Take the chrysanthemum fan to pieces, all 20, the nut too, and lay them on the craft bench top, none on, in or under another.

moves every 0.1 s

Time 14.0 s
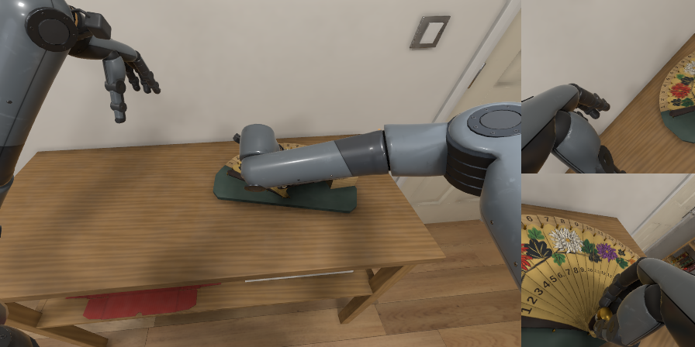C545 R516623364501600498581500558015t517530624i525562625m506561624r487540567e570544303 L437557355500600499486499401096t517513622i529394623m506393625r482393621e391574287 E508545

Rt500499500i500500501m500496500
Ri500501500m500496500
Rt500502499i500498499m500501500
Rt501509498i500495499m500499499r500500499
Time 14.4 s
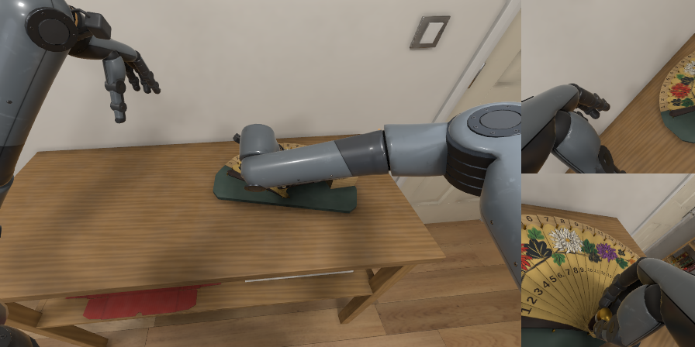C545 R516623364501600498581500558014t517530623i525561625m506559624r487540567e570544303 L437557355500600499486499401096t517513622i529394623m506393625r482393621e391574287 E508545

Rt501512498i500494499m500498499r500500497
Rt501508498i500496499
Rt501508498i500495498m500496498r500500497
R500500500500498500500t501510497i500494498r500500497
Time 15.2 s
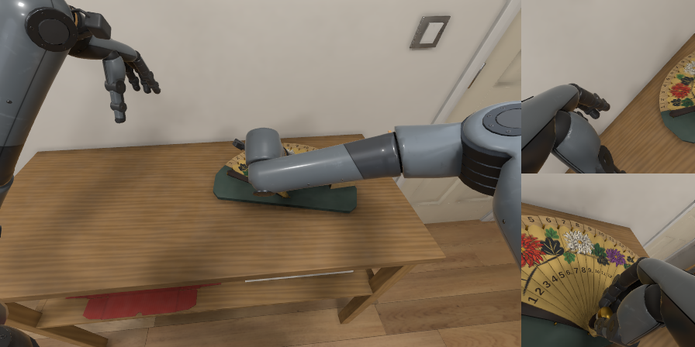C545 R516623364501600499569500573011t518533623i525561625m506558624r487541559e573543302 L437557355500600499486499401096t517513622i529394623m506393625r482393621e391574287 E508545

R500499499500480500500r500501498
R500499500500481500500e514492495
R500499500500481500500
R500499500500481500500t498511497i499492498r500501499
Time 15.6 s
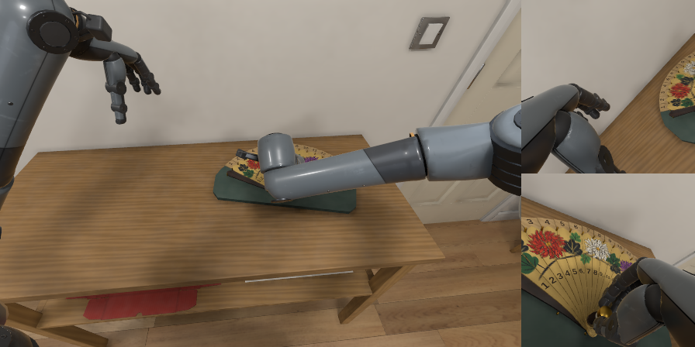C545 R515623364502600499545500589010t520533623i525562625m506557623r487542558e579541300 L437558355500600499486499401096t517513622i529394623m506393625r482393621e391574286 E508545

R500500500500481500500t497512496i499491497m500497499
R500500500500481501500t497514496i499489497m500496499r500501499
R500500500499481501500t499511497i499490497m500499500
R500500499499480500500t500513496i499489496e512495493
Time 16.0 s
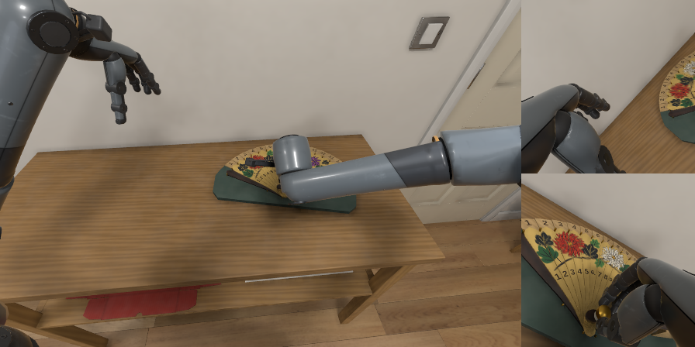C545 R515623363502600499518500598009t516533623i525563625m506555623r486543557e586540298 L437557355500600499486499401096t517513622i529394623m506393625r482393621e391574286 E508545

R500500500500480500500t501513496i499488496m500499500
R499500500500481500500
R500499500500481500500m500499499
R501499500500481501500e510495494
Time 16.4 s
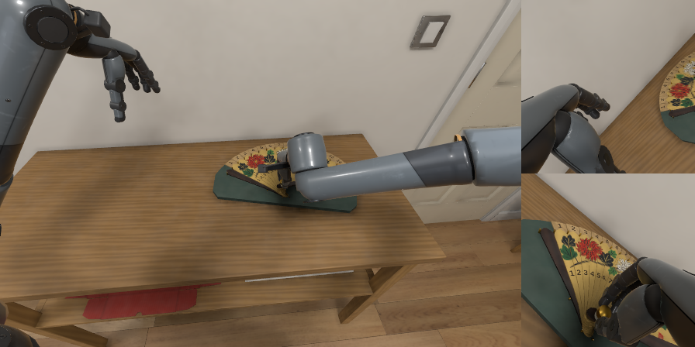C545 R515623363503600500488500599009t517533623i525562625m506555623r486543557e591538295 L437557355500600499486499401096t517513622i529394623m506393625r482393621e391573287 E508545

R500500500500481501500
R500500500500481500500
R500500500500481500500
R500499500500481500500t500512497i499487496m500501501
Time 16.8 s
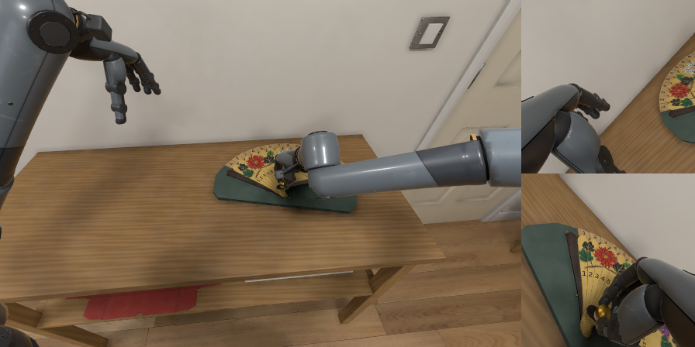C545 R515623363502600501461500592008t516534623i525562625m506555622r486543557e594537293 L437557355500600499486499401096t517513622i529394623m506393625r482393621e391574286 E508545

R500499500500480500500t500509498i499489497m500502502
R500499500500481500500t500510497i499488496e495486499
R501500499499481500500t501512496m500499500
R500500499499481500500t501514496i499487496m500498499 L500500500
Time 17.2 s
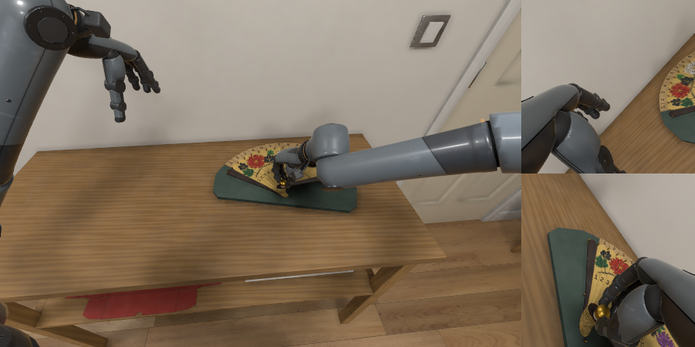C545 R516622362502600501436500577009t516533623i525562625m506555624r486543557e592531292 L437557355500600499486499401096t517513622i529394623m506393625r482393621e391573287 E508545

R500500500500481500500t501514495m500496497
R501499501500482500500t502511496i499488496m500498498e489490503
R501500500500482500500t502505499i499490497m500501500
R501500499500482500500t502503500i499492498m500503502
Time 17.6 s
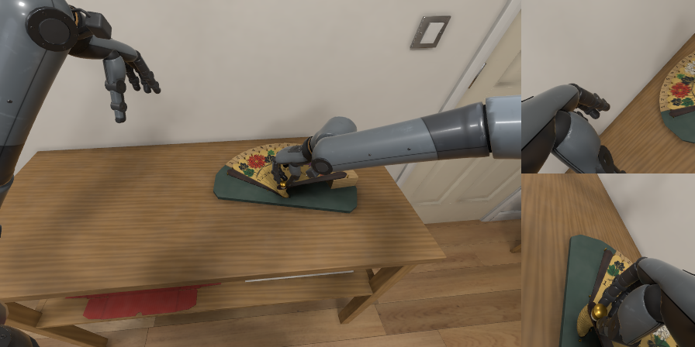C545 R516623362501600502418500557007t515534623i525561625m506554622r486543557e589528293 L437557355500600499486499401096t517513622i529394623m506393625r482393621e391574287 E508545

R501500498500481500500
R501500498499480499500t502505499
R501500498499480499500i499492497
R500501499500480500500
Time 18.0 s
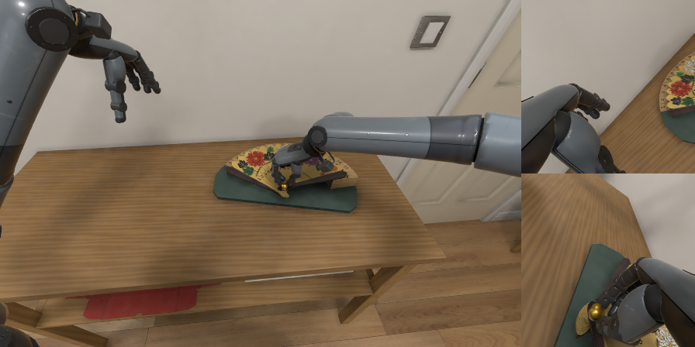C545 R516622362501600502405500530006t516535623i525559625m506556624r486543557e593541294 L437557355500600499486499401096t517513622i529394623m506393625r482393621e391574287 E508545

R501501500500481500500t502506498i500496498
R501500500500481500500t502507498i500496499m500499499e492514506
R501500500500481500500t501508498i500495499m500498499
R500500499500481500500t501507498i499493498m500498499
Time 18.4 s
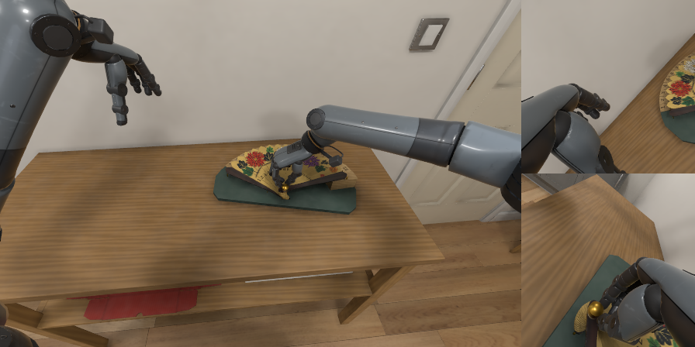C545 R517624362500600502400500502001t516540622i525559625m506554623r486543557e590549296 L437558355500600499486499401096t517513622i529394623m506393625r482393621e391574286 E508545

R500501499500480499500t501505498i500494498m500499500
R501501500500480499500t502504498i500494498m500499499
R501501500500481500500t501505498
R502501500500481500500t501505498i500494498m500498499
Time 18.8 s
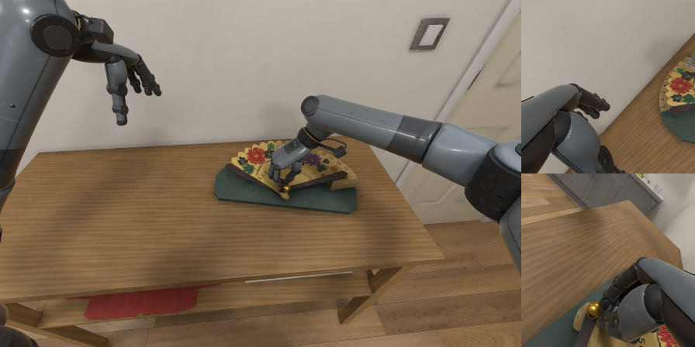C545 R517624362499600502404500472000t517544620i524557624m506553622r486543557e584554299 L437558355500600499486499401096t517513622i529394623m506393625r482393621e391574286 E508545

R502501500500481499500
R502501500500483499500t501505498i499493498m500497499
R501500501500487500500
R502501501500492500500
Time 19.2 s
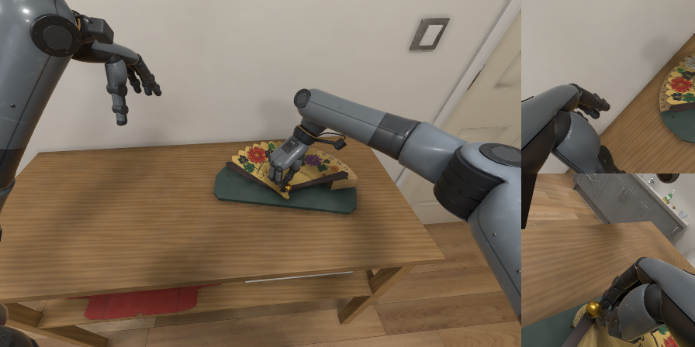C545 R517624362498600501413499451000t517545620i524556624m506553622r486543557e576557302 L437558355500600499486499401096t517513622i529394623m506393625r482393621e391574286 E508545

R503501501501496499500
hold
hold
Rt501505499
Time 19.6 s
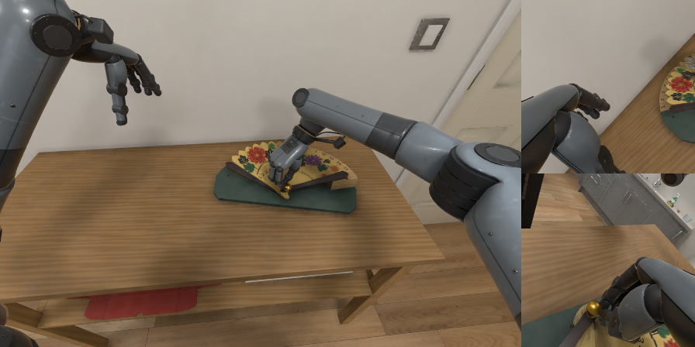C545 R517624362499600502414500449000t517545620i524556624m506553622r486543557e574557302 L437558355500600499486499401096t517513622i529394623m506393625r482393621e391574286 E508545

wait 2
Rt501505498i499493498m500497499
Rt501506498m500496499
hold
R503501502i499492497
R502501502
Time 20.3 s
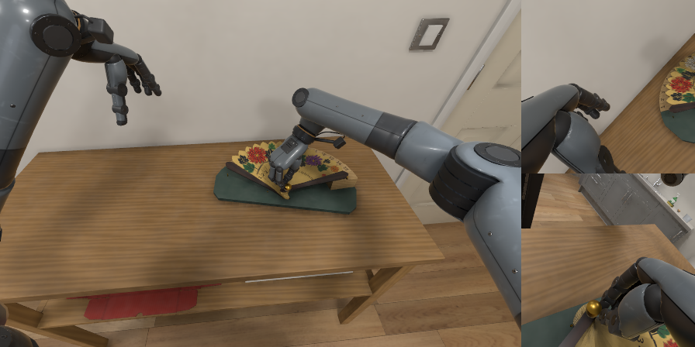C545 R517624362499600502414500449000t517546621i524556624m506552623r486543557e574557302 L437558355500600499486499401096t517513622i529394623m506393625r482393621e391574286 E508545

R502501503
R502501503
R502501504
R501500504
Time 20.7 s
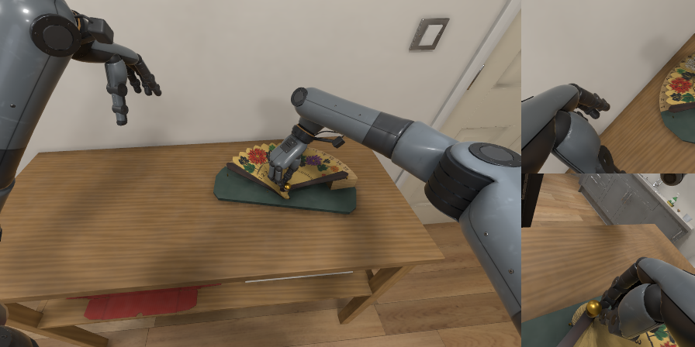C545 R517624363499600502414500449000t517545621i524556624m506552623r486543557e572557303 L437558355500600499486499401096t517513622i529394623m506393625r482393621e391574286 E508545

R501500504
R501500504
R501500503
R501500503
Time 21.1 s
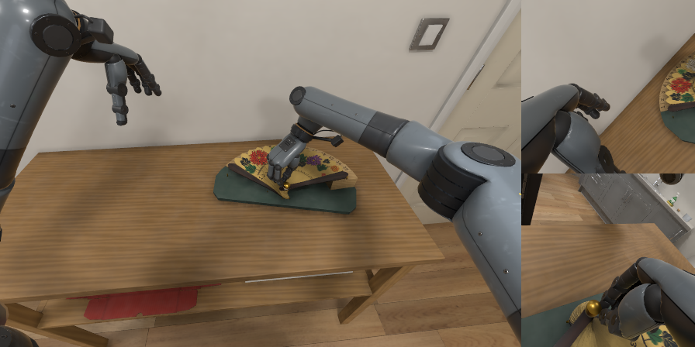C545 R516624364499600502414500449000t517545621i524556624m506552623r486543557e570558303 L437558355500600499486499401096t517513622i529394623m506393625r482393621e391574286 E508545

R501499504
R500499504
R500499503
R500499503
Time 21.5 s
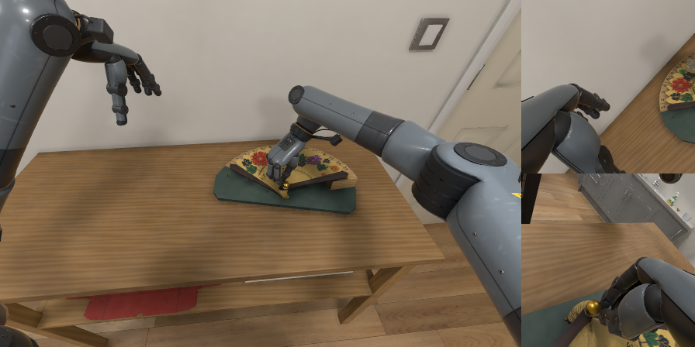C545 R516624365499600502414500449000t517545621i524555624m506552623r486543557e568558303 L437558355500600499486499401096t517513622i529394623m506393625r482393621e391574286 E508545

R500499503
R500499503t500495503i500501500m500500502r500497510 L500499499
R500499502t500497503m500499502
R500499501t500497502m500501501r500499508
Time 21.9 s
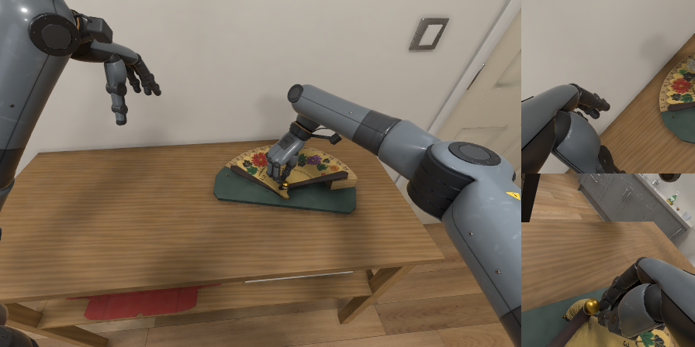C545 R516624366499600502414500449000t517542623i524557624m506552624r487540564e566558304 L437558355500600499486499401096t517513622i529394623m506393625r482393621e391574286 E508545

R500499501t500502499i500497499m500500499r500501501
Rt501508496i499494498m500497497r500500497
Rt501512495i499492498m500495497r500500497
Rt501511495i499492497m500494497r500500497
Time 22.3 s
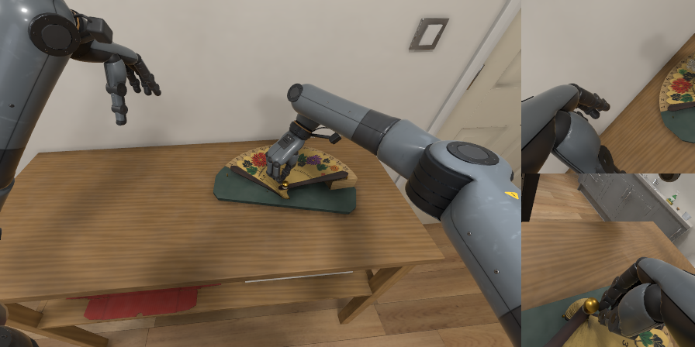C545 R516623366499600502414500449000t517544622i524555624m506551623r487540564e566558304 L437558355500600499486499401096t517513622i529394623m506393625r482393621e391574286 E508545

Ri499492498m500495498r500500497
Rt501509497i500494498m500497499
Rt500498500i500502500m500505501r500500501
R500499500t500485501i501512500m500516501r500500504
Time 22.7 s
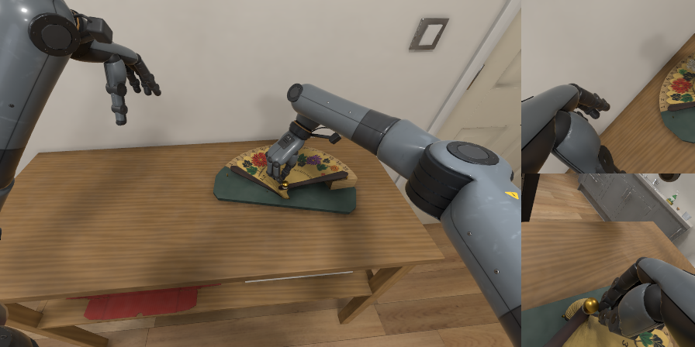C545 R515623366499600502414500449000t517544622i524555624m506552623r487540562e566558304 L437558355500600499486499401096t517513622i529394623m506393625r482393621e391574286 E508545

Rt500478501i502517500m500517501r500500505
R501499498m500515501
R503500495
R504500492500500501500
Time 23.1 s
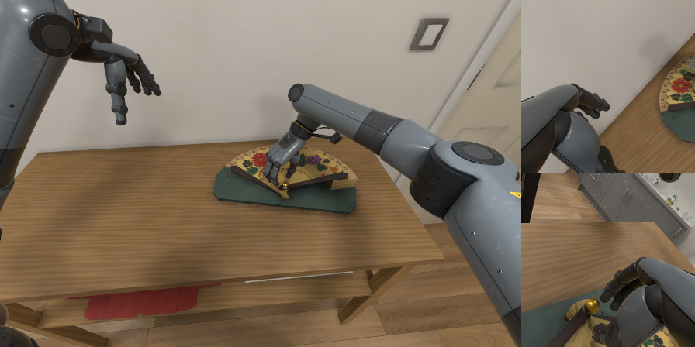C545 R516623365499600502414500449031t517523623i526571624m506570624r487540566e568557303 L437558355500600499486499401096t517513622i529394623m506393625r482393621e391574286 E508545

R506499490500500503500
R506499490501500504500
R504499493 L501500500
R502499495500502501500
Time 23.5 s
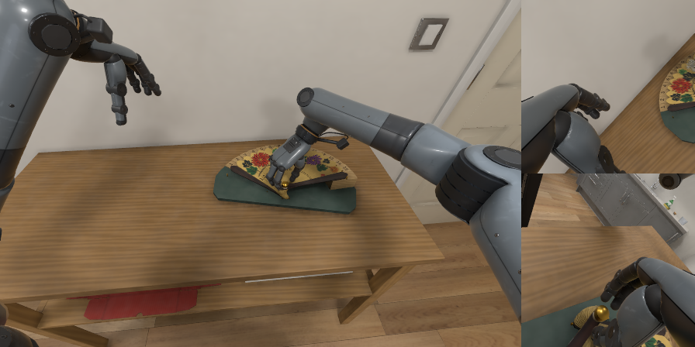C545 R518623362495600503414498449033t517522623i526572624m506571625r487540566e576558301 L437558355500600499486499401096t517513622i529394623m506393625r482393621e391574286 E508545

R500500498499505501500 L499500500
R500500499499510500500
R500500500499515500500e516494495
R501500500499518501500
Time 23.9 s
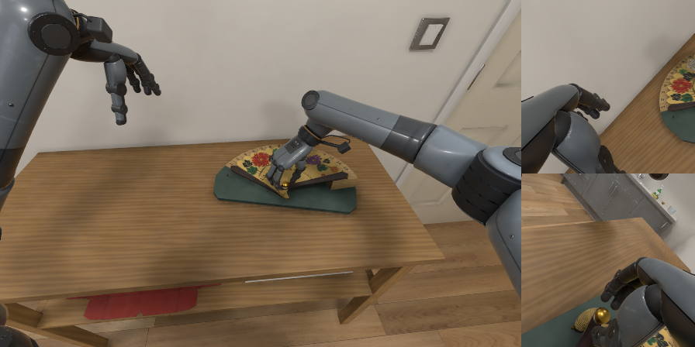C545 R518622361496600503407497463033t517522623i526572624m506571625r487540566e582556300 L437558355500600499486499401096t517513622i529394623m506393625r482393621e391574286 E508545

R501499500500518501500
R500499500500519500500
R500500499499519500500
R500500499499519501500
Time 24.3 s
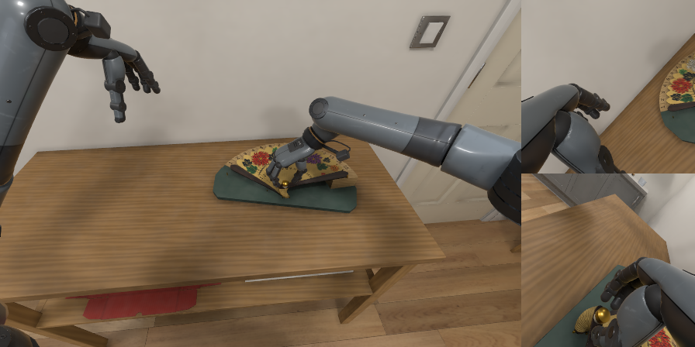C545 R518622361496600503401497491033t517522623i526572624m506571625r487540566e590553296 L437557355500600499486499401096t517513622i529394623m506393625r482393621e391574287 E508545

R500499500499519501500
R500499500499519500500e511486493
R500499500500519500500
R499501499500519500500
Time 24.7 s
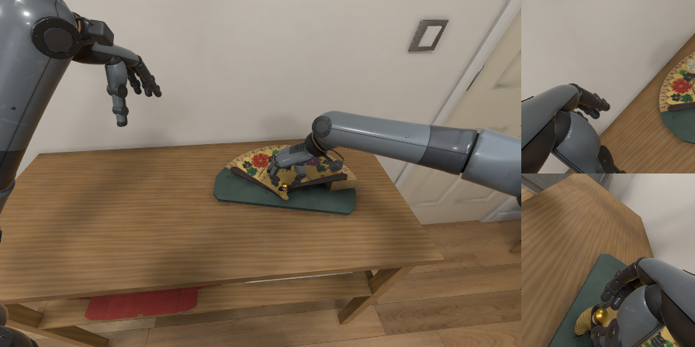C545 R517624361497600503402496520033t517522623i526572624m506571625r487540566e595550293 L437559355500600499486499401096t517513622i529394623m506393625r482393621e391575285 E508545

R500502498499518501500e505483496
R500499500500519501500
R500499500500519500500
R500499500499519500500
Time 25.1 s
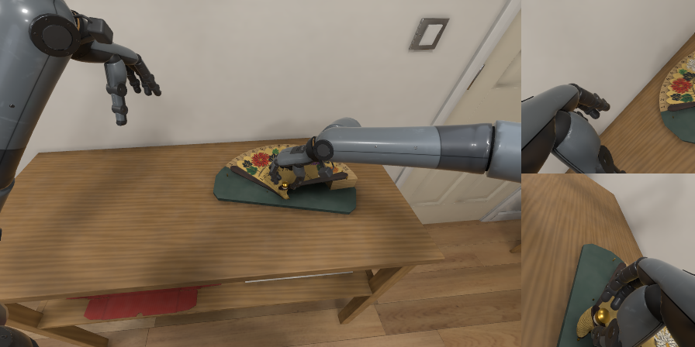C545 R517623361497600503412496547033t517522623i526572624m506571625r487540566e596540292 L437558355500600499486499401096t517513622i529394623m506393625r482393621e391574286 E508545

R500500500499519500500
R500501499499519500500
R499501499499519501500
R499501499499519501500
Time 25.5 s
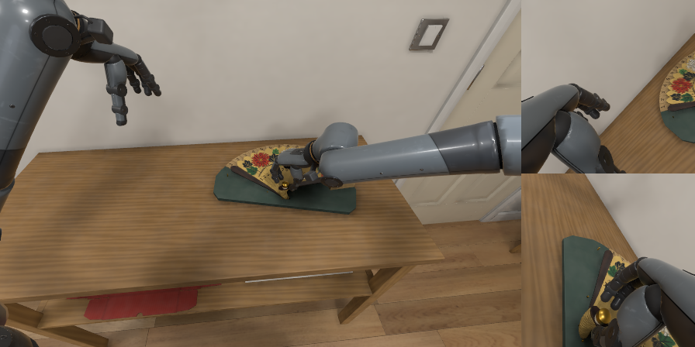C545 R516623361498600502428497569033t517522623i526572624m506571625r487540566e595533291 L437558355500600499486499401096t517513622i529394623m506393625r482393621e391575286 E508545

R500500500499520501500
R501499501500520501500
R500499502500519500500
R499500501500519500500
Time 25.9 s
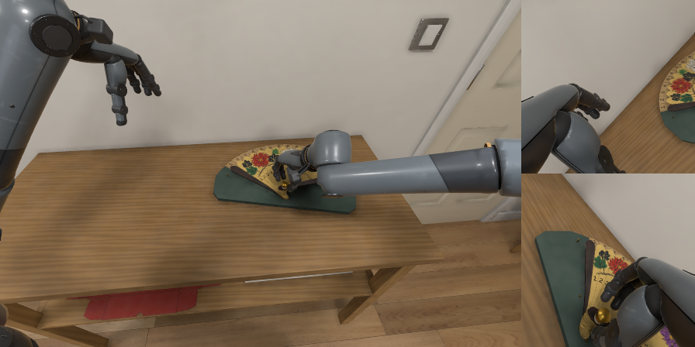C545 R516623362498600502452497587033t517522623i526572624m506571625r487540566e599541290 L437558355500600499486499401096t517513622i529394623m506393625r482393621e391575286 E508545

R499500500499519500500
R500500500499519500500
R500500500499519500500
R500501499499519500500e493504505
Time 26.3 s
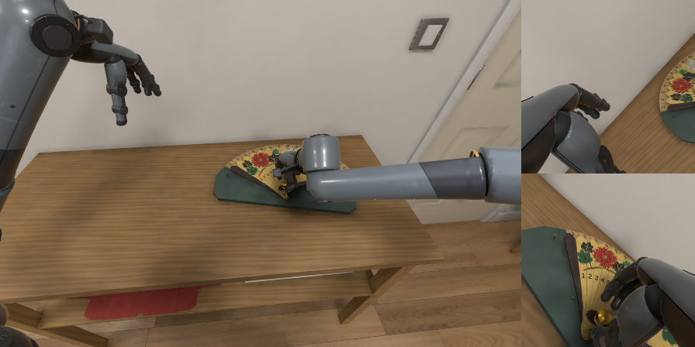C545 R516623363498600501479499598033t517522623i526572624m506571625r487540566e598546292 L437558355500600499486499401096t517513622i529394623m506393625r482393621e391575286 E508545

R499500500500519500500
R500500500500519500500
R500500500499519500500
R500501500499519500500e487501508
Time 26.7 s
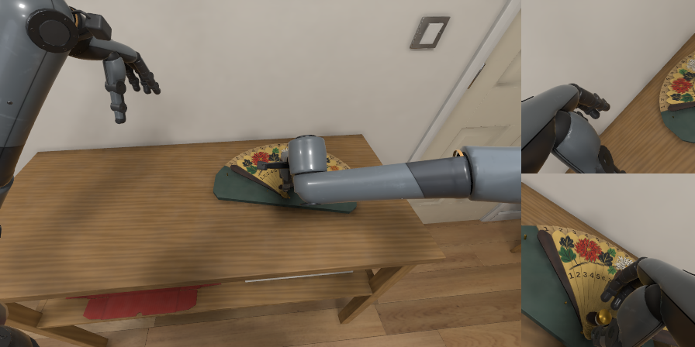C545 R516622363498600501508499600033t517522623i526572624m506571625r487540566e594546294 L437557355500600499486499401096t517513622i529394623m506393625r482393621e391574286 E508545

R499501500499519500500
R500500500499519500500
R500500500499519500500
R500500500499518500500
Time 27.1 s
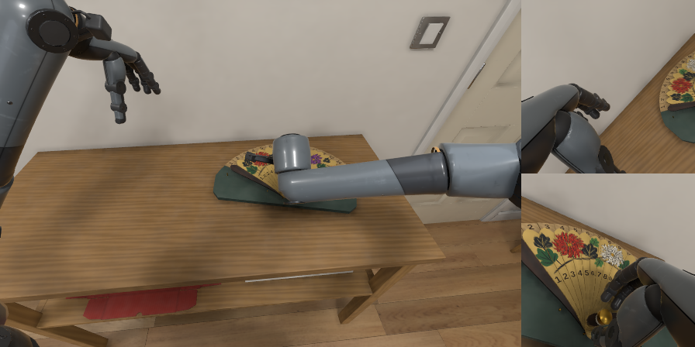C545 R516622363497600500537501593033t517522623i526572624m506571625r487540566e588548297 L437557355500600499486499401096t517513622i529394623m506393625r482393621e391574286 E508545

R500501500499518500500
R500501500499519499500e484502507
R500500500499519499500 Le500499498
R499500500499519500500e484503506
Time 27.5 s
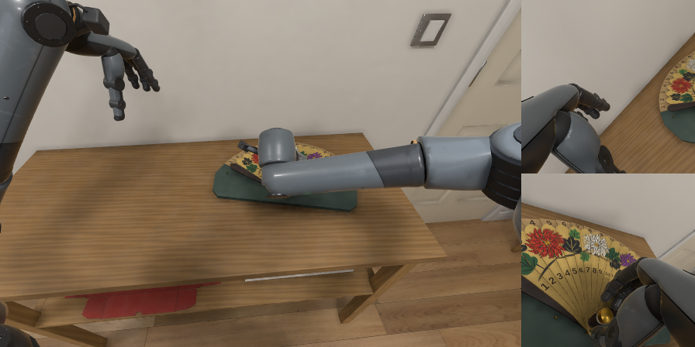C545 R516622364497600499561502579033t517522623i526572624m506571625r487540566e581548300 L437556355500600499486499401096t517513622i529394623m506393625r482393621e391573287 E508545

R500499500500519500500 Le500498497
R501502499499517500500e486508504
R500499501500513500500 Le500498498
R500503499499509500500e492506502
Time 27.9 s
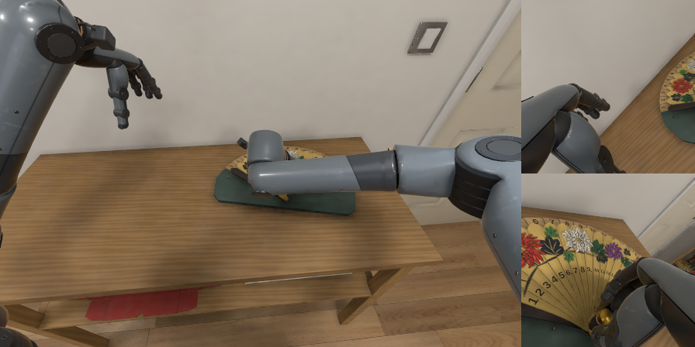C545 R517625364497600500579503561033t517522623i526572624m506571625r487540566e576554302 L437560355500600500486500401096t517513622i529394623m506393625r482393621e391576285 E508545

Le500502503
R500498501e498497501
hold
hold
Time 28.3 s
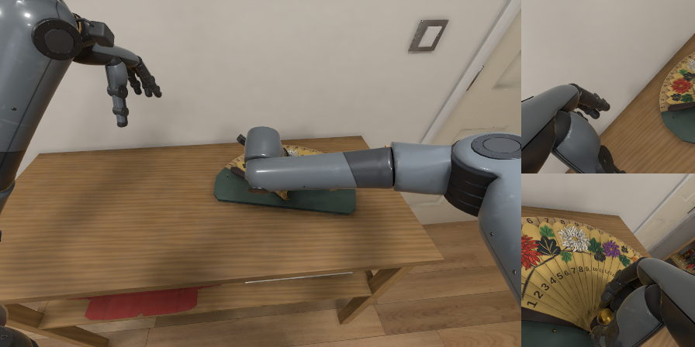C545 R517625364497600499581503558033t517522623i526572624m506571624r487540566e575554302 L437559355500600499486499401096t517513622i529394623m506393625r482393621e391575285 E508545

hold
hold
hold
hold
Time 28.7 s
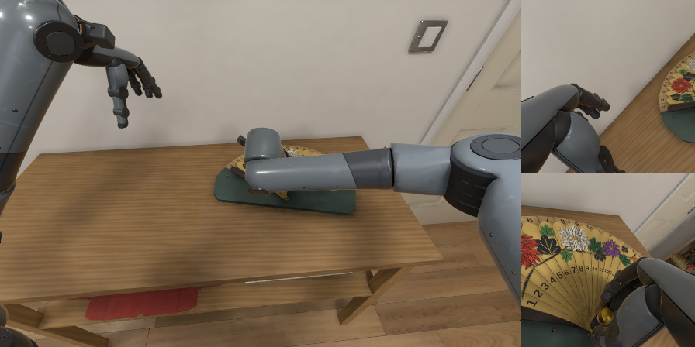C545 R517625364497600499581503558033t517522623i526572624m506571624r487540566e575554302 L437560355500600499486499401096t517513622i529394623m506393625r482393621e391575285 E508545

hold
hold
hold
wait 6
R500500499t500501500i500499500m500498500
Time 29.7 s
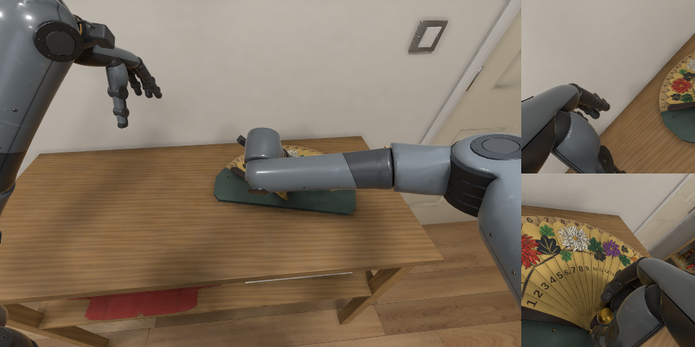C545 R517625364497600499581503558033t517522623i526572624m506571624r487540566e575554302 L437560355500600499486499401096t517513622i529394623m506393625r482393621e391575285 E508545

R500500498t500507500i499493500m500492500
Rt500508500i499492500
Rt500504500i500499500m500498500
Rt500499500i500499500m500498500
Rt500502500i500496500m500496500
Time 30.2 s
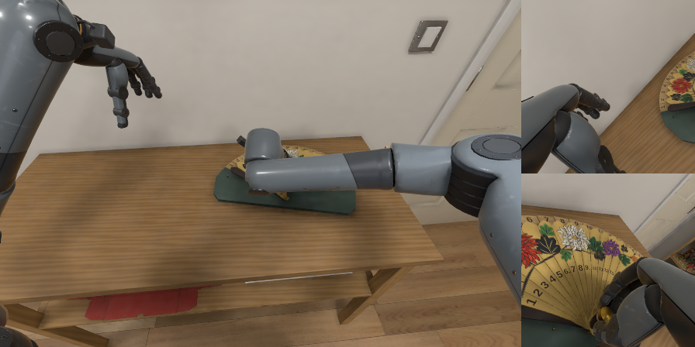C545 R517625364497600499581503558022t517528623i525567624m506565625r487540566e575554302 L437560355500600499486499401096t517513622i529394623m506393625r482393621e391575285 E508545

Ri500496500m500496500
Ri500496500
Rt500503500
Rt500503499m500497499
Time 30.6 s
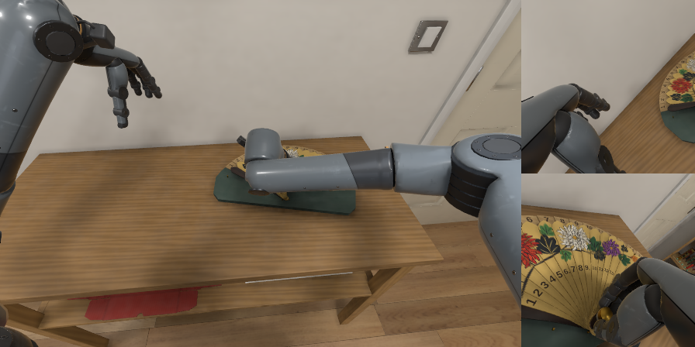C545 R517625364497600499581503558015t517531623i525562625m506561625r487540566e575554302 L437560355500600499486499401096t517513622i529394623m506393625r482393621e391575285 E508545

Rt501510497i500496498m500494497r500500497
Rt501510497i500495498
Rm500495498r500500497
Rt500510498i500495499m500495499r500500497
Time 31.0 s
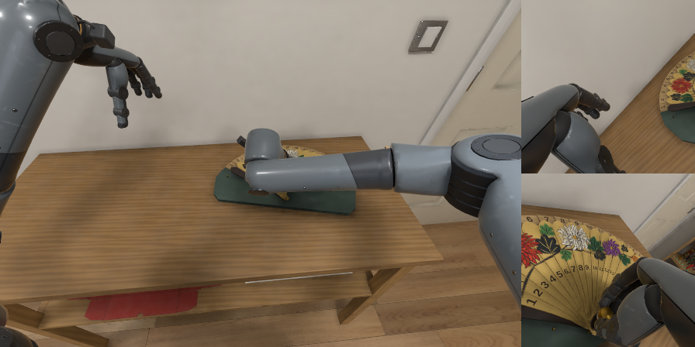C545 R517625364497600499581503558012t517532623i525561624m506560624r487540563e575554302 L437560355500600499486499401096t517513622i529394623m506393625r482393621e391575285 E508545

Rr500500497
Ri500494499m500494498r500500497
R500499500501496500500t501510497r500500497
R499499500501492500500t501508498
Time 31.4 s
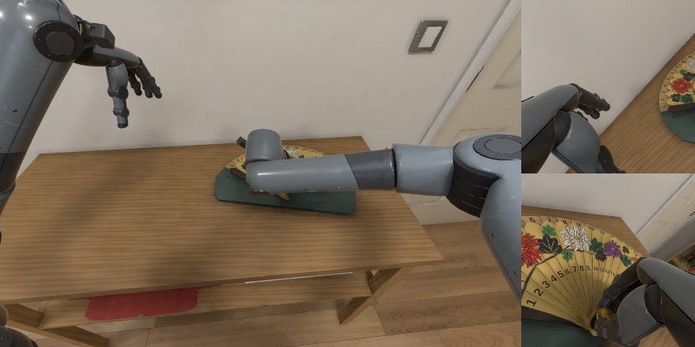C545 R516625364497600500579503561011t517533623i525561624m506560624r487540559e576554302 L437560355500600499486499401096t517513622i529394623m506393625r482393621e391575285 E508545

R499499500500487500500t500507498i500496499m500495498r500501498
R500499499500484500500t500505499i500497499m500496499
R500499499501483500500t500504499i500498499m500497499r500501499
R500500500501482500500t499504499m500498499r500501500
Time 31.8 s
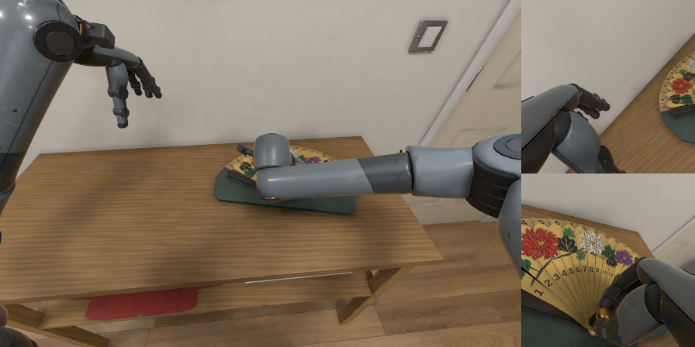C545 R516625363497600499562502578012t518532623i525561625m506559625r487541558e580552300 L437560355500600499486499401096t517513622i529394623m506393625r482393621e391575285 E508545

R500500500501482500500t499503499e513493495
R500500500501482500500t499502499m500499500r500500502
R500499499501482500500t499503499
R501500499501483500500t499505499
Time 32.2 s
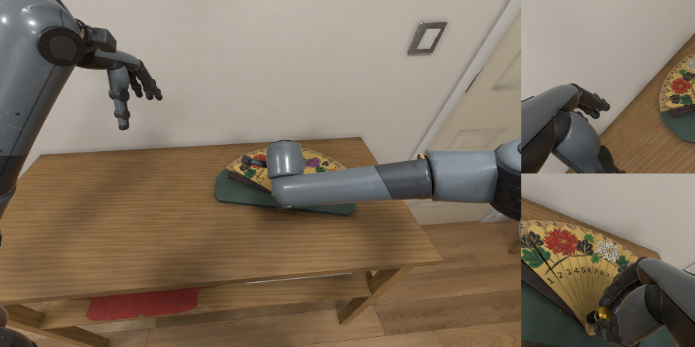C545 R516626363498600500539501592013t517531623i525562624m506558624r487542559e586551298 L437561355500600499486499401096t517513622i529394623m506393625r482393621e391576285 E508545

R500499500501483500500t500506499i500496499
R500499500501482500500r500500499
R500499499501482500500t500506498i500495499m500499499
R501500499500482500500i500496499e512494493
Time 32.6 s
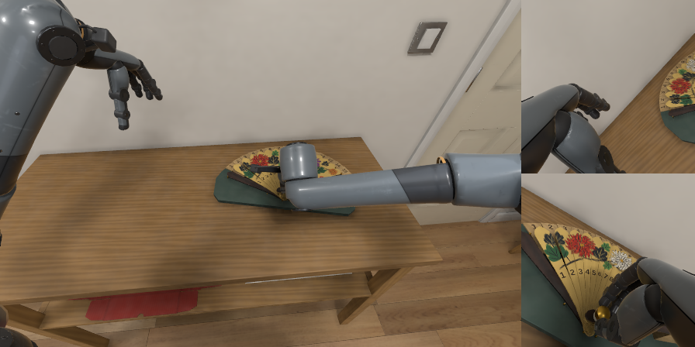C545 R515626362498600501513499599012t517532623i525563625m506558624r487542559e592550295 L437561355500600499486499401096t517513622i529394623m506393625r482393621e391576285 E508545

R500500500500482500500t500503499m500498499
R501499500501483500500m500499500r500500501
R501499500501483501500t500505499i500494499m500498500
R500500499500482501500r500501500
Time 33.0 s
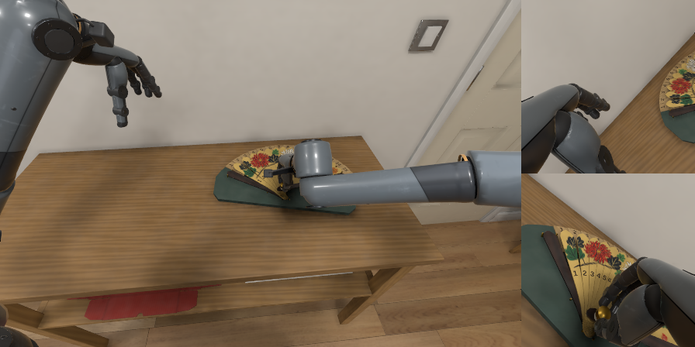C545 R516625362498600501486498599011t517532623i525563625m506556624r487542559e596547293 L437559355500600499486499401096t517513622i529394623m506393625r482393621e391575285 E508545

R501499500501482500500r500501499e506493495
R500499500501483500500m500501500
R500500500501483500500t499503499i500496498r500499500
R500500500500483500500r500499501
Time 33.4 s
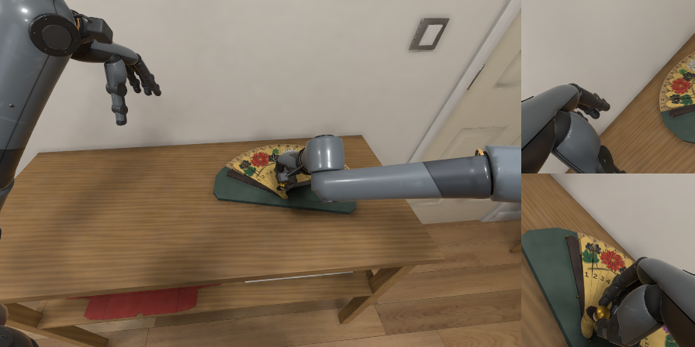C545 R516624362498600502460497592011t516532623i525562625m506557624r487542559e598544291 L437558355500600499486499401096t517513622i529394623m506393625r482393621e391574286 E508545

R501500500500486500500t500502500i500497499r500499502
R501499500500491500500i500496499r500499502
R500499499500496500500t501505499i500495499m500499500r500500501
hold
